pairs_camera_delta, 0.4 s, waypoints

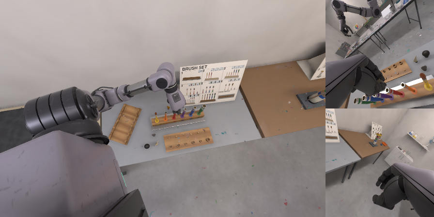R 388 410 444, 0 37 93, 90 -40 16, 24, tips 15 27 124, 22 66 125, 5 66 125, -11 40 66, -27 38 60. L 60 4 714, 8 31 95, -42 -85 32, 2, tips 15 -37 124, 21 -54 125, 5 -54 125, -12 -43 56, -28 -40 51. Base. Head 64 68. Camera 1684, 0 -37 -93

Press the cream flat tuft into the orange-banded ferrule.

R: position x=+0 y=+0 z=+0 grip=+1 thumb thumb_x=+0 thumb_y=-1 thumb_z=+0 index index_x=+0 index_y=+0 index_z=+0 middle middle_x=+0 middle_y=+1 middle_z=+0 ring ring_x=+0 ring_y=+0 ring_z=+0 little little_x=+0 little_y=+0 little_z=-1 | L: position x=-31 y=-1 z=+0 rotation rx=+0.0 ry=+3.8 rz=+10.8 grip=-2 thumb thumb_x=+2 thumb_y=-15 thumb_z=-5 index index_x=-1 index_y=+9 index_z=-3 middle middle_x=+0 middle_y=+7 middle_z=-3 ring ring_x=+0 ring_y=+0 ring_z=+0 little little_x=+0 little_y=+0 little_z=+0 | base forward=+0 left=+0 turn_left=+0.0
